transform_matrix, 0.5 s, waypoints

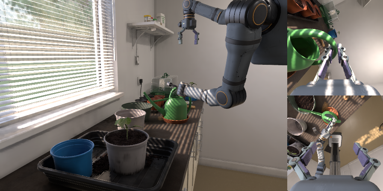R 626 15 498, 0 0 -100, 0 -100 0, 106. L 665 26 220, 82 -56 -11, -9 -33 94, 13. Camera -396 807 425, 89 -42 -19, -43 -90 -1
right matrix: 1.000 0.001 -0.003 0.626 0.001 -1.000 -0.002 0.015 -0.003 0.002 -1.000 0.498; gripper: 0.106
left matrix: 0.564 -0.093 0.820 0.665 0.760 -0.329 -0.560 0.026 0.322 0.940 -0.115 0.220; gripper: 0.013

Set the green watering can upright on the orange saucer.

right matrix: 1.000 0.001 -0.002 0.625 0.001 -1.000 -0.001 0.015 -0.002 0.001 -1.000 0.498
left matrix: 0.565 -0.092 0.820 0.663 0.761 -0.326 -0.561 0.027 0.319 0.941 -0.114 0.215; gripper: 0.000
